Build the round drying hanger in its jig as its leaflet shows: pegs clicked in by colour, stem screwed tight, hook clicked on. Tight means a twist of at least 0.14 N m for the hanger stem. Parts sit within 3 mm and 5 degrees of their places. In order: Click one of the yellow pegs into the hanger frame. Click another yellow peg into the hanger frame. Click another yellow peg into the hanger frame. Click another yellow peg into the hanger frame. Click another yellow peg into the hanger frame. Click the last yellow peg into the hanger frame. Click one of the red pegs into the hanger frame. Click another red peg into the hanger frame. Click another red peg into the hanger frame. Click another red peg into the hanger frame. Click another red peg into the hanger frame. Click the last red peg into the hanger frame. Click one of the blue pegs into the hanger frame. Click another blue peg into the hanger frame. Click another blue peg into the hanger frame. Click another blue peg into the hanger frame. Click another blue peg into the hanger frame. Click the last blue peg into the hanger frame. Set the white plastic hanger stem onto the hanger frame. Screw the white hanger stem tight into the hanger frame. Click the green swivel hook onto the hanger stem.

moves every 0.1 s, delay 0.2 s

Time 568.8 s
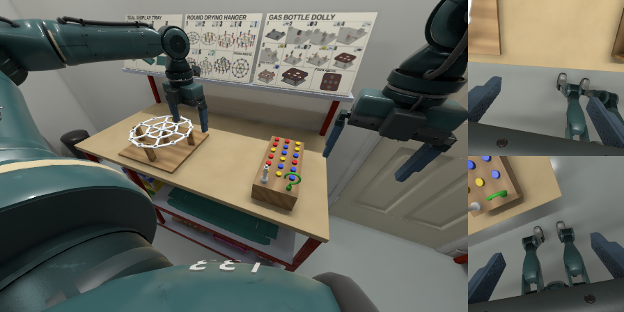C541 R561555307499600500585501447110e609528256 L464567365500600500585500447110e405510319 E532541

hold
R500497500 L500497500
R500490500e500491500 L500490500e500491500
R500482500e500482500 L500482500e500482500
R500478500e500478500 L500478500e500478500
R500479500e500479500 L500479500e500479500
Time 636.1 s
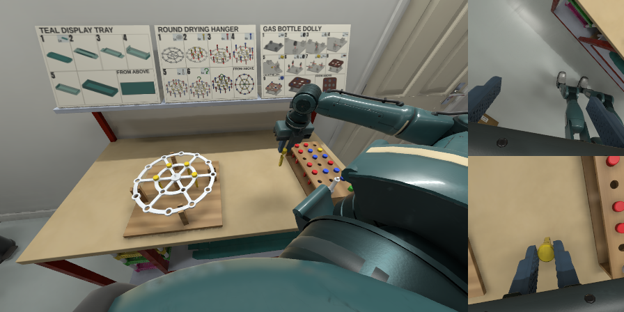C542 R544595366497598521599500511021e609544311 L363566247500600500580500561110e385510175 E463542

R445498484
R445498483e461488536
R447499484e460486533
R450501486
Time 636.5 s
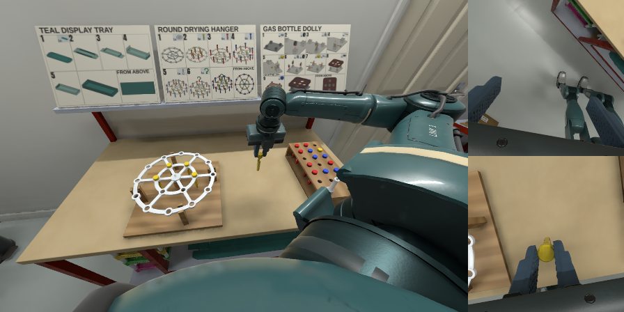C542 R517595358497598521599500512021e592539330 L363566247500600500580500561110e385510175 E463542

R450501488
R448501488
R448501487
R448500486e446492515
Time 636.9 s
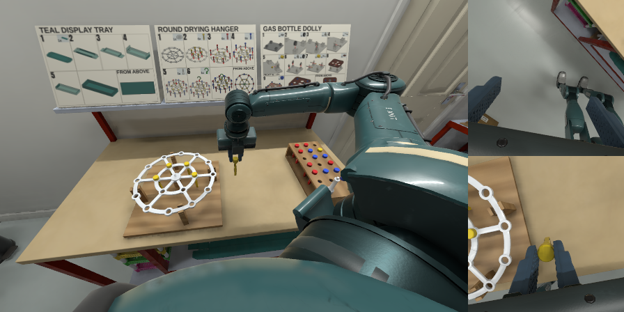C542 R498595353497598521599500511021e577535340 L363566247500600500580500561110e385510175 E463542

R448499486
R447498487
R446498487
R450502488
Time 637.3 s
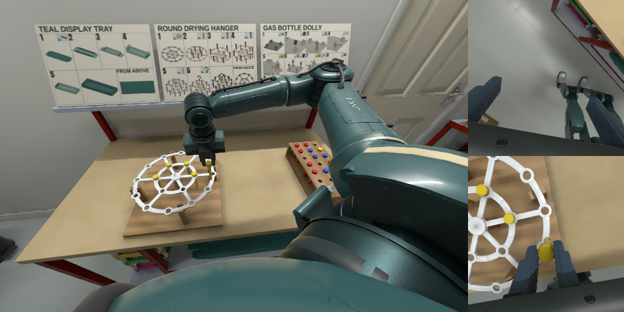C542 R476594347497598521599500511021e554531347 L363566247500600500580500561110e385509175 E463542

R457505489e458501497
R469509492e468501496
R482513496
R492511499
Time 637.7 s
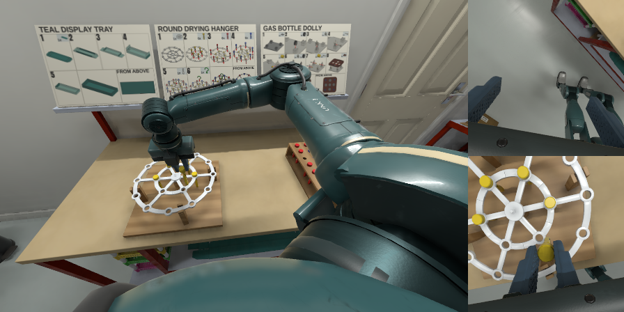C542 R456596342497598521599500511021e531532347 L363566247500600500580500561110e385510175 E463542

R498505501
hold
R500500500
hold
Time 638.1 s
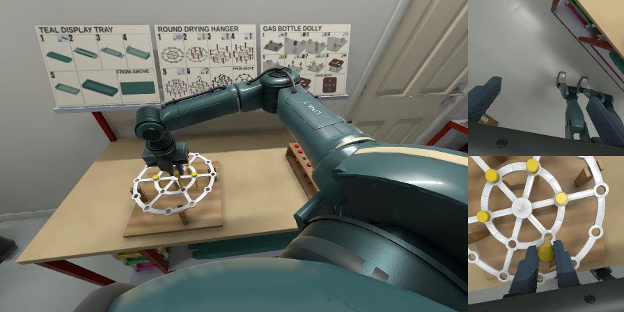C542 R452600342497598521599501512021e526533347 L363566247500600500580500561110e385510175 E463542

R500504500
R501510501
R501517502
R501522502
R501526501
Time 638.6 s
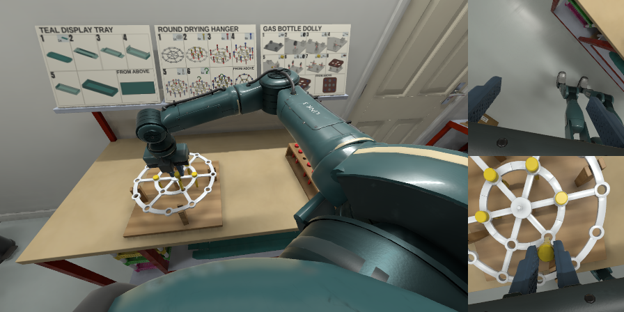C542 R452602342497598521599501512021e526535347 L363566247500600500580500561110e385510175 E463542

R501528501
R501527501
R500526501
R500525501
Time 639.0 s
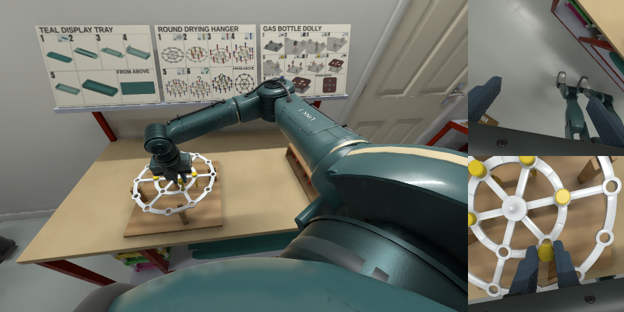C542 R453612343497598521599501512021e525540347 L363566247500600500580500561110e385510175 E463542

R500521501e497508499
R501517502e497506499
R501514502e500504500
R501511502
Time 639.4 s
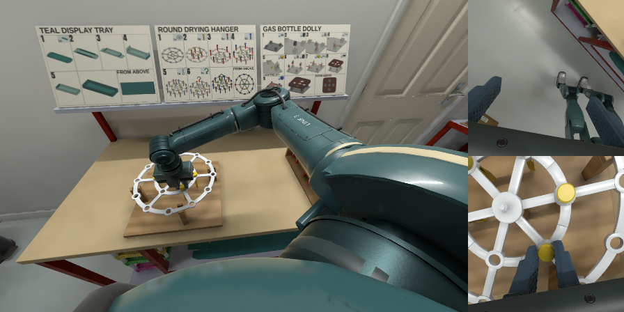C542 R452620343497598521599501512021e524544347 L363566247500600500580500561110e385510176 E463542

hold
R502507502
R502501503
R502499503
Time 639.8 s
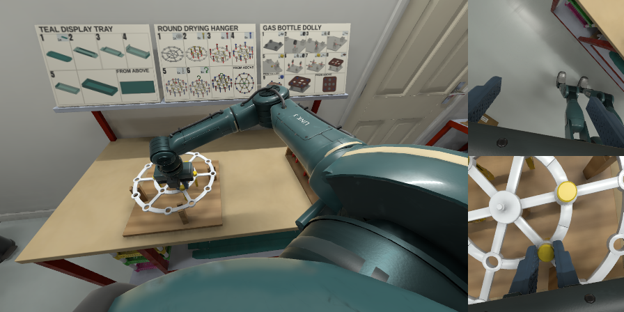C542 R452620343496598521599501512021e523543347 L363565247500600500580500561110e385509176 E463542

R502498503
hold
hold
R501500502
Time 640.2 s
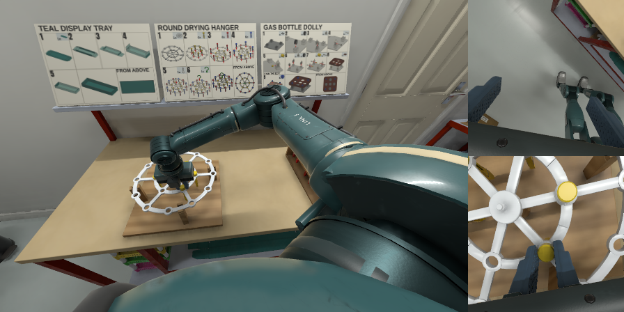C542 R453620343496598520599502512021e524543347 L363565247500600500580500561110e385509175 E463542

R501501502500501499515
R501501502500500499511
R501500501500500500500
R500500500
R500498500
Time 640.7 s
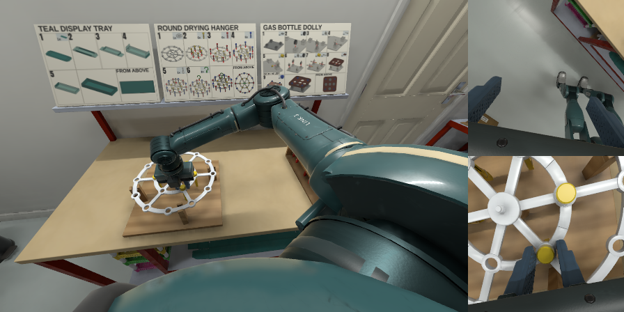C542 R453620343497598520599501512032e524543347 L363565247500600500580500561110e385509175 E463542

R500491500
R503482501500500500504
R518479507
R534481514
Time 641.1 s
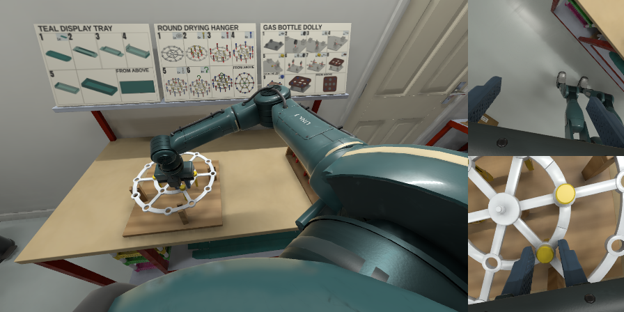C542 R453619343496598520599501511032e525543347 L363565247500600500580500561110e385509175 E463542

R546488517e546490504
R552495518e553493502 Le500500500
R553499518e555498498
R552501518e553498494
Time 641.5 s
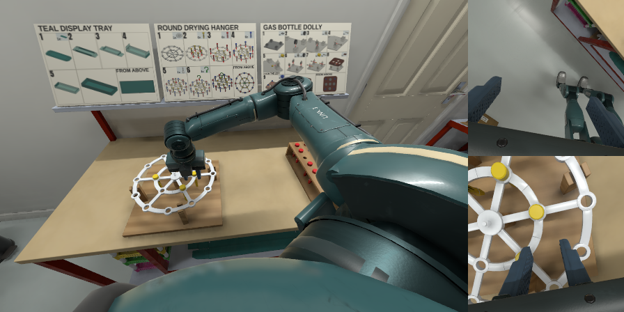C542 R465610348496598521599502511036e539537349 L363564247500600500580500561110e385509175 E463542

R554503518
R553502518
R553501518
R552500518
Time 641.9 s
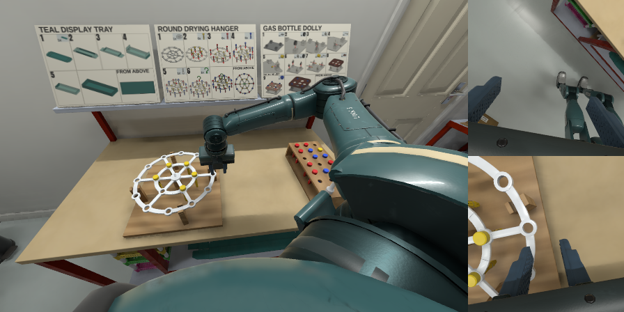C542 R488612356496598520599502511036e562538346 L363566247500600500580500561110e385510175 E463542

R552499520
R551498521
R552499522
R553500523
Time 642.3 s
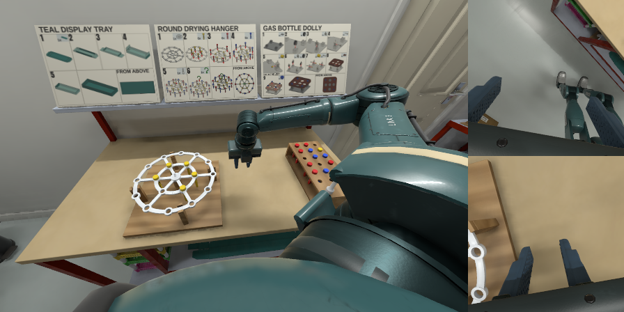C542 R511612363496598520599502512036e584540336 L363566247500600500580500561110e385510175 E463542

R553500522
R552499521
R552499520e520506475
R553500519e517507477
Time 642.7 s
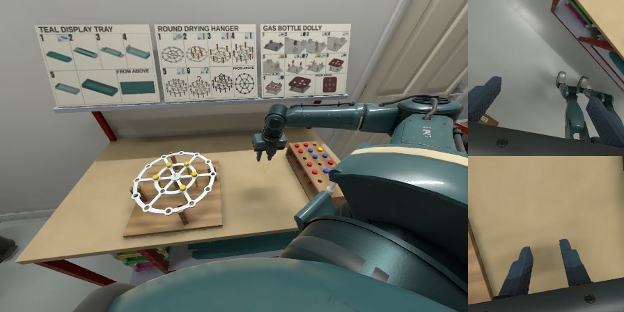C542 R536611374496598520599502512036e601542322 L363566247500600500580500561110e385510175 E463542

R552500519e514507478
R551500519
R550501519
R550501519
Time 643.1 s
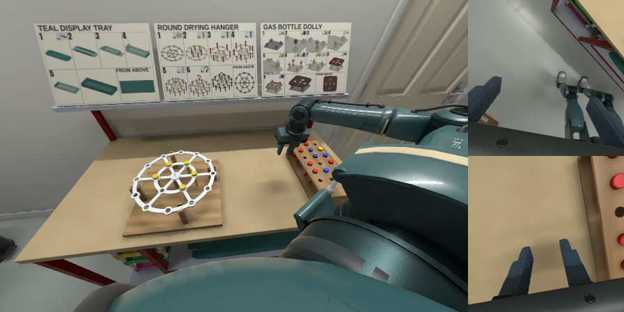C542 R559610382496598520599502511036e607544313 L363565247500600500580500561110e385509175 E463542

R550500519
R552499518
R554499518
R554500519
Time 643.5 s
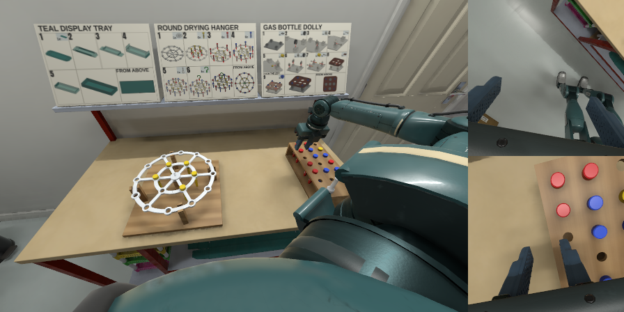C542 R578610389496598520599502511036e609544310 L363565247500600500580500561110e385509175 E463542

R549505519
R541510519
R525513515
R512514510
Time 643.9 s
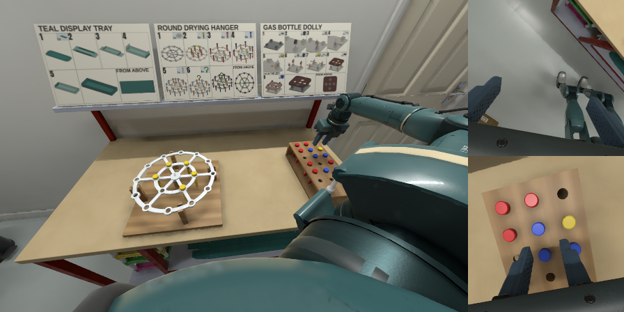C542 R600611397496598520599502511036e608544312 L363565247500600500580500561110e385509175 E463542

R504509505
hold
R499500500
hold
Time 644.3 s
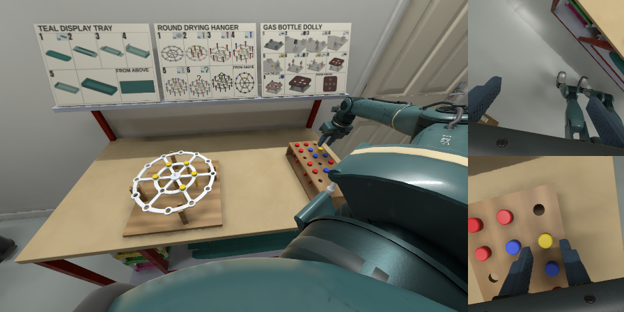C542 R608616401496598520599501511036e604543318 L363565247500600500580500561110e385509175 E463542

R499502501
R499511503
R499521504
R500520504
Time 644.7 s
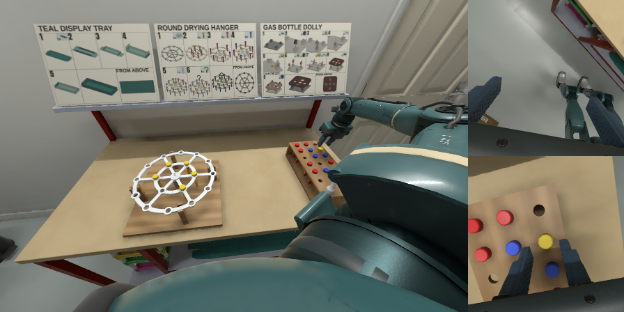C542 R607617402496598520599501511036e603543319 L363565247500600500580500561110e385509175 E463542

R500512503
R500505501
hold
hold
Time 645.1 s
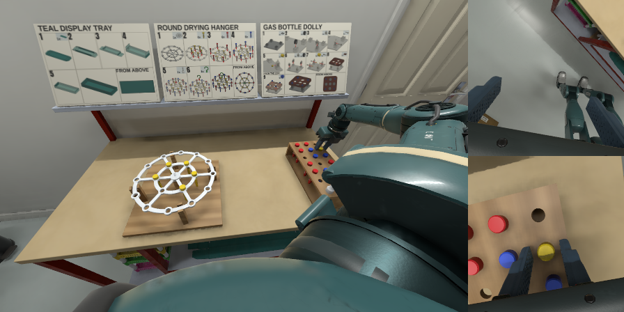C542 R607624403496598520599501511036e600543322 L363565247500600500580500561110e385509175 E463542

R500500501501500500465
hold
hold
hold
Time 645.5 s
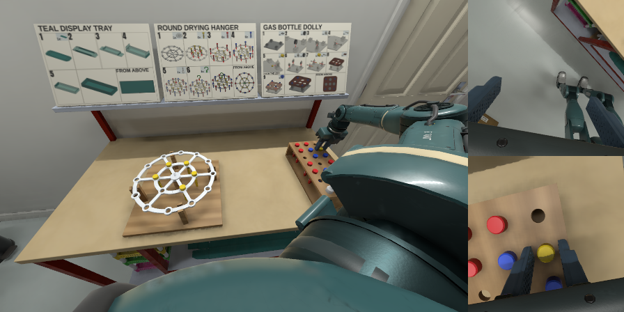C542 R607624403496598521599501511028e600543322 L363565247500600500580500561110e385509175 E463542

R500498499
R500490499
R500479500
R500470500
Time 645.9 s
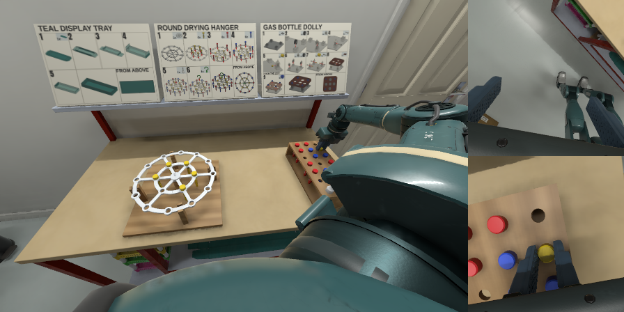C542 R607623403497598521599501511021e601543322 L363565247500600500580500561110e385509175 E463542

R500464500499500500500
R499460501
R496459501
R484463496
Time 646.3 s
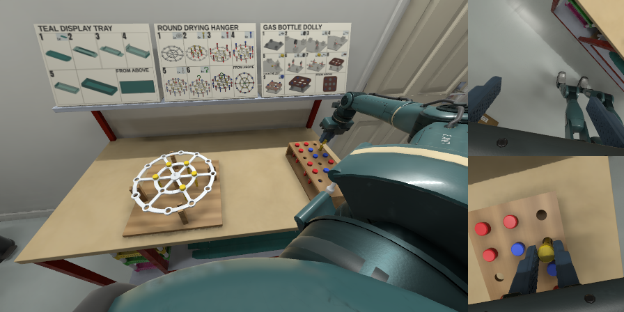C542 R607607403496598521599501511021e604542318 L363565247500600500580500561110e385509175 E463542

R469470489e507504488
R456481484e507505488
R449491482e505504491
R446499482e502502496
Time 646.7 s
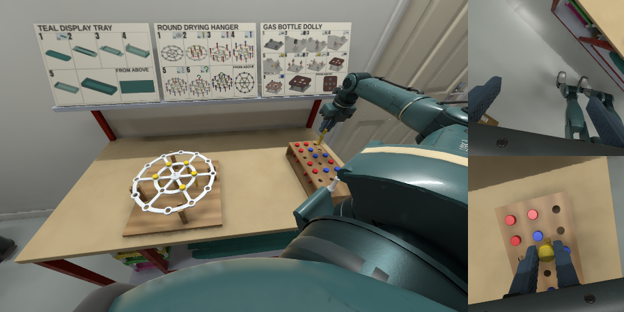C542 R595594400497598521599501511021e607543314 L363565247500600500580500561110e385509175 E463542

R446502482
R446503482
R447504481
R449502480
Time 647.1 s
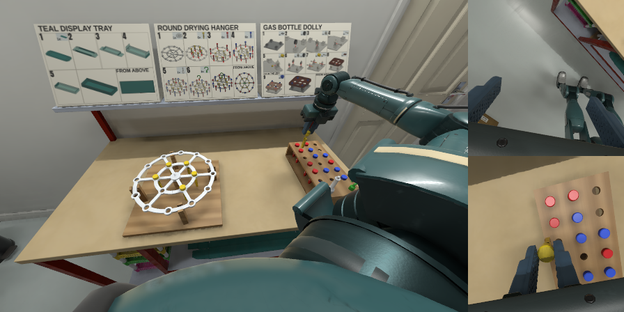C542 R575594393497598521599501511021e607544313 L363565247500600500580500561110e385509175 E463542

R450500479
R449500480
R447501481
R448501481
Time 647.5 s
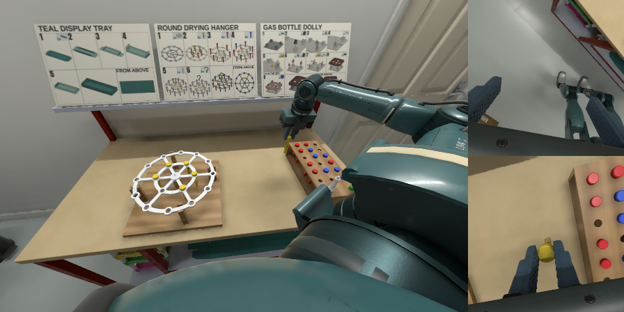C542 R551594383497598521599501511021e604542318 L363565247500600500580500561110e385509175 E463542

R449500481
R449499481
R449498482e472490524
R450499482e468489525
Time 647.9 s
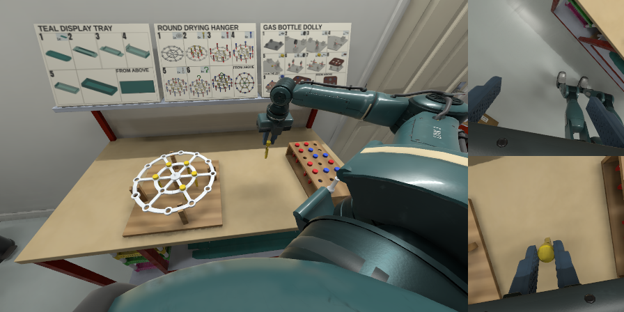C542 R531595376497598520599501511021e598540325 L363565247500600500580500561110e385509175 E463542

R450499482e466489524
R450500480e463491523
R450499480e461490521
R449501479
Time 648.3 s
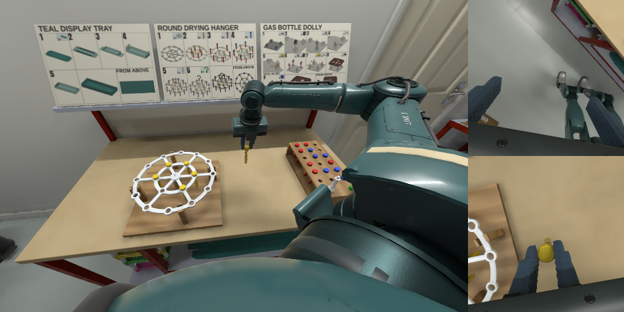C542 R509594369497598521599501511021e585536336 L363565247500600500580500561110e385509175 E463542

R448501480
R448501480
R447499479
R446499480e446494507
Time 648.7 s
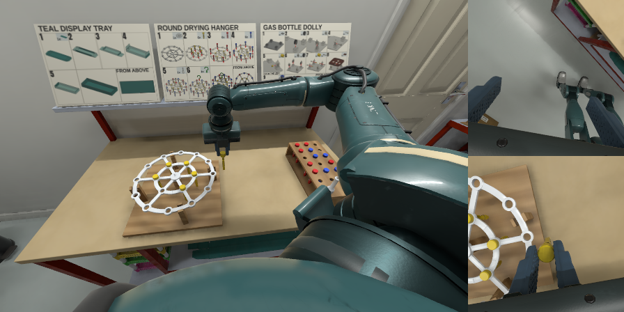C542 R484595359497598520599501511021e560532346 L363565247500600500580500561110e385509175 E463542

R446500482e445494503
R448500482
R449501481
R450502480
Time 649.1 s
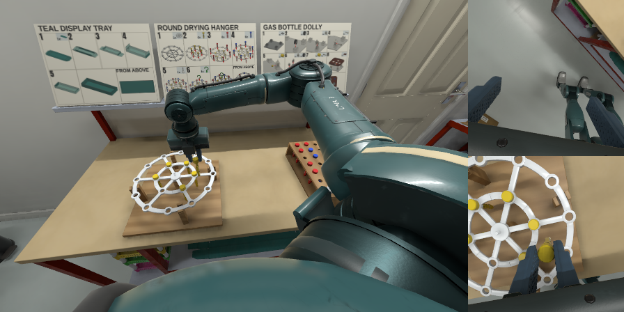C542 R461594351497598520599501511021e537531348 L363565247500600500580500561110e385509175 E463542

R451502479
R457505483e456502487
R465507488
R477510493
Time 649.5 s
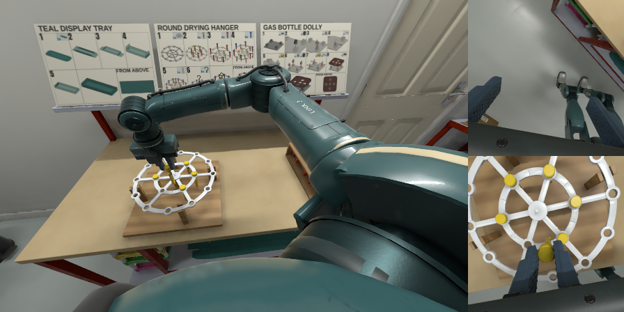C542 R443595343497598520599501511021e520532345 L363565247500600500580500561110e385509175 E463542

R487512497
R495508500
hold
hold
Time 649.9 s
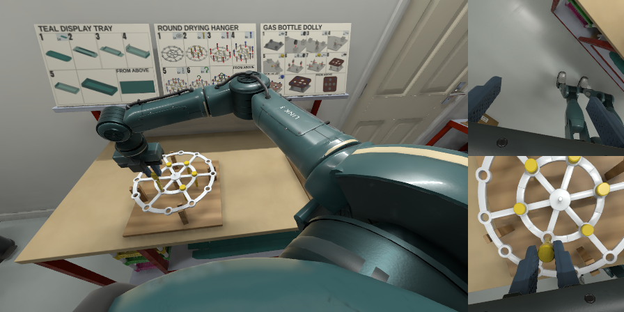C542 R434600340497598520599501511021e509534341 L363565247500600500580500561110e385509175 E463542

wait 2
R500505501
R499512501
R499519500
R499523499
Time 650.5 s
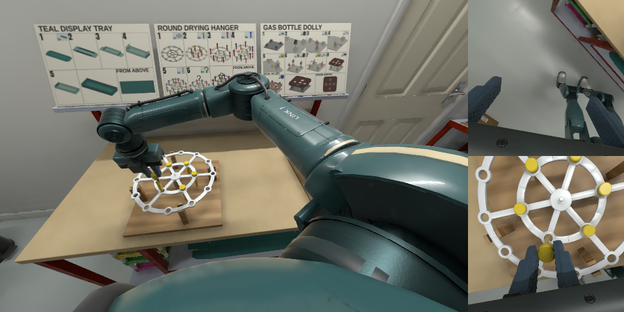C542 R434601341497598520599501511021e508536341 L363565247500600500580500561110e385509175 E463542

R501527499
R502528499e497511499
R502525500
R502525500
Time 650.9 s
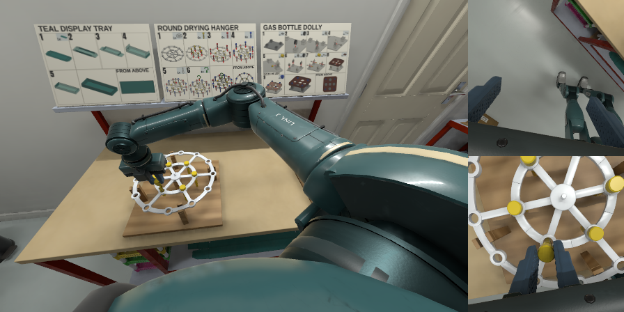C542 R434611341496598521599501511021e507541341 L363565247500600500580500561110e385509175 E463542

R502522500
R502519500
R502515500
R502512500
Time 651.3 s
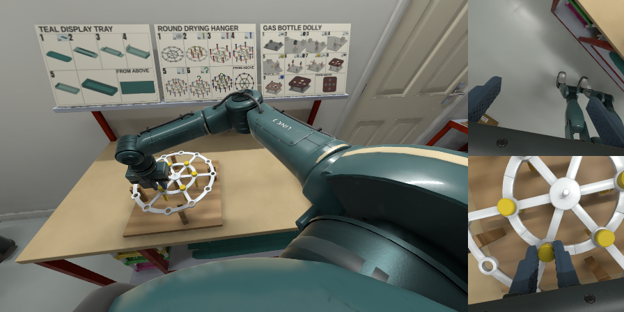C542 R434618341496598521599502511021e507544341 L363565247500600500580500561110e385509176 E463542

R502509500
R502508500
R502502501
R502497501
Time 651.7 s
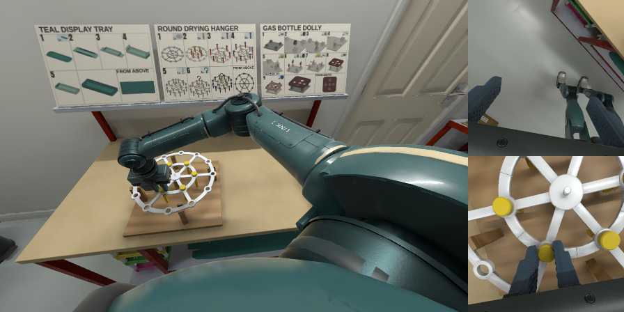C542 R433620341496598521599502511021e507545341 L363565247500600500580500561110e385509176 E463542

R502495501
hold
hold
R502499501
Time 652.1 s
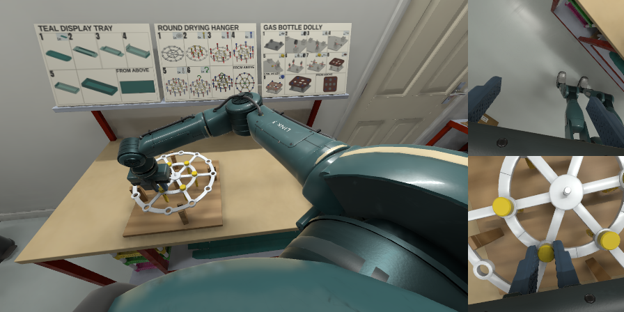C542 R434619340496598520599502512021e508545340 L363565247500600500580500561110e385509175 E463542

hold
R502501501
R502503501501500499515
R502503501501500499511
hold
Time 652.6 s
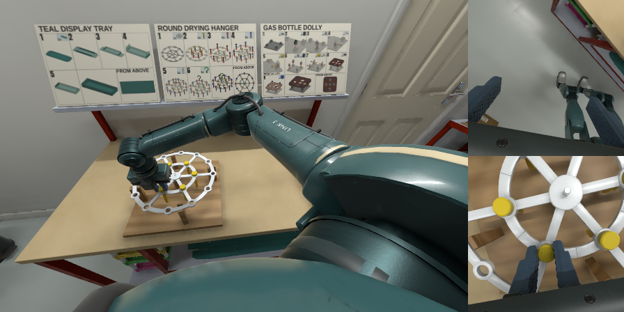C542 R434620340496598520599502512021e507545341 L363565247500600500580500561110e385509175 E463542

hold
R499498500
R500490500500499500500
R504482500500498500504
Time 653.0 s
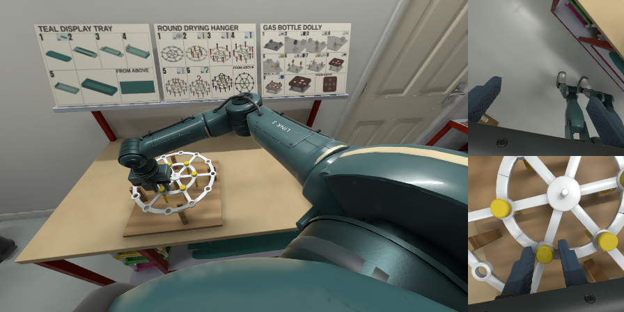C542 R434620341496598521599501512032e507545340 L363565247500600500580500561110e385509175 E463542

R519478503500495500500
R537480507500492499500e538482515
R550489509500490500500e552485517
R557498509499489500500e557492514
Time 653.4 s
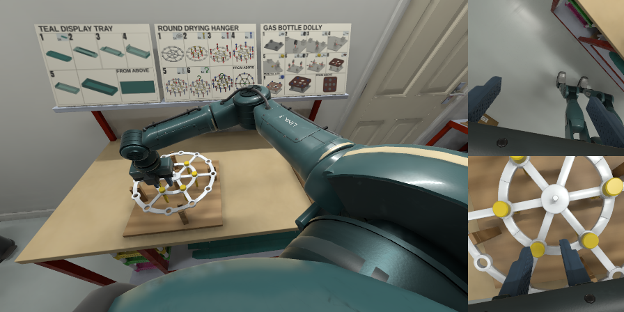C542 R442611342495598521598501519036e516539344 L363565247500600500580500561110e385509175 E463542

R557502510499490499500
R556501511500490499500
R554501511500490500500
R555502510500490500500
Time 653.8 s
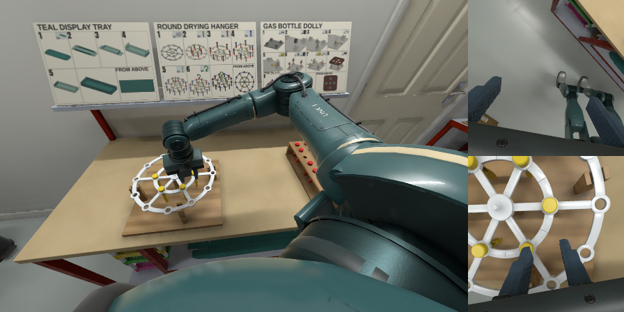C542 R463610345492598520595501532036e535536348 L363564247500600500580500561110e385509175 E463542

R556501509500490499500e560499490
R555499507500490499500e560499484
R556500507500490499500e562501478
R556501509500490499500e561506472
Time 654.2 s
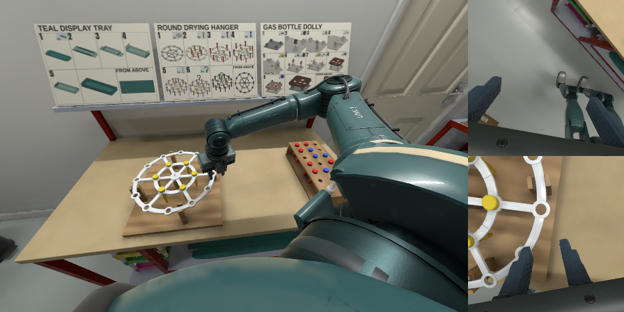C542 R487611349489598518589501546036e561538346 L363565247500600500580500561110e385510175 E463542

R555499510500490500500e556507466
R556499510499490499500e554508461
R555498509500490499500
R555499508500490499500
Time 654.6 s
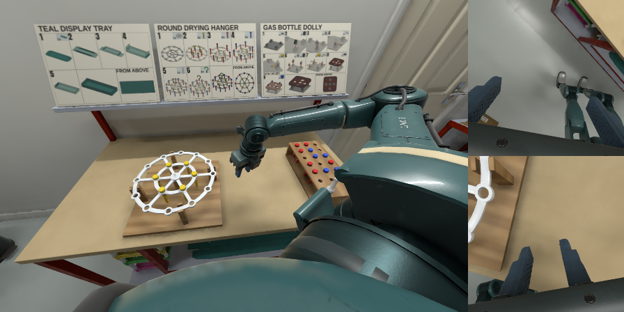C542 R514611354486598516580501560036e593540330 L363565247500600500580500561110e385509175 E463542

R555500508500490500500
R557501509500490500500
R556501509500489499500e524511457
R556500509500489499500
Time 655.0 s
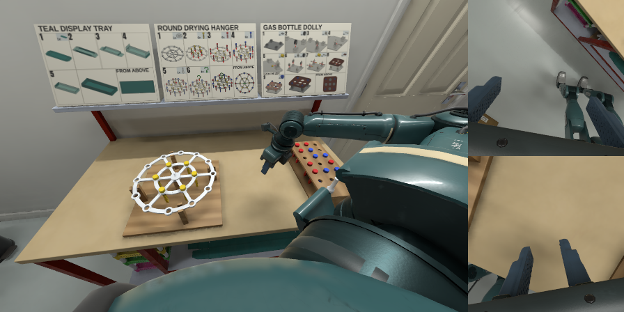C542 R538611357484598514570502572036e609544310 L363565247500600500580500561110e385509175 E463542

R555501510500490500500
R557502511500490499500
R557501511500490499500e507505477
R555500510500489499500e505507481
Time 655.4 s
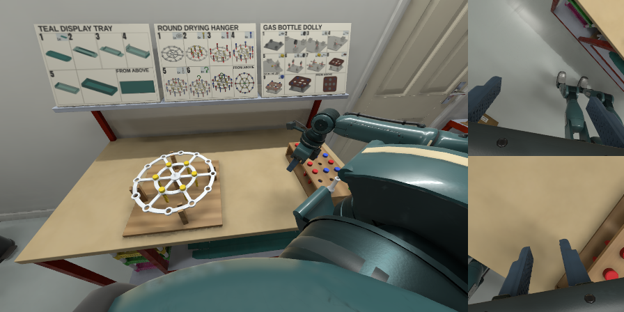C542 R559611360482598511560502580036e615547297 L363565247500600500580500561110e385509175 E463542

R551503509501489500500
R544507509501490500500
R528512506500492499500
R512515503500494499500
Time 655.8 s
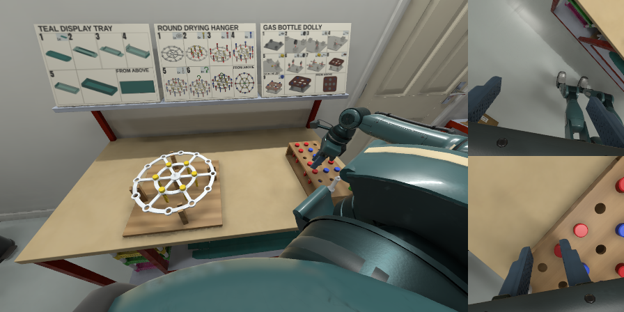C542 R582612364480598509546501589036e617549289 L363565247500600500580500561110e385509175 E463542

R503510502
R501503500500499499500
R500500500
hold
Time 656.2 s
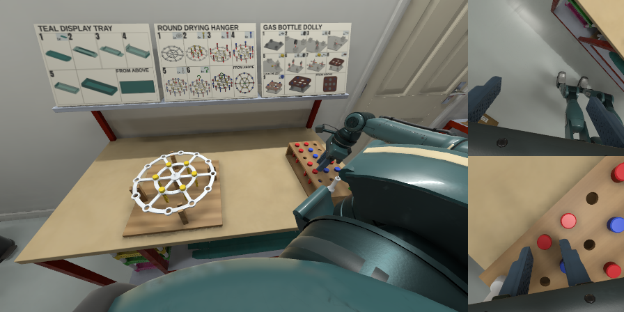C542 R587616366481598507540501592036e617549290 L363565247500600500580500561110e385509175 E463542

hold
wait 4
R497511501
R495521502
R495520501e498505505
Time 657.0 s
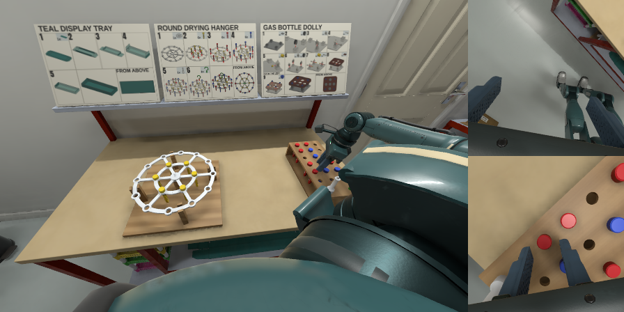C542 R587616366481598507540501592036e617549290 L363565247500600500580500561110e385509175 E463542

R497512500e499504502
R499505500
R500502499
hold
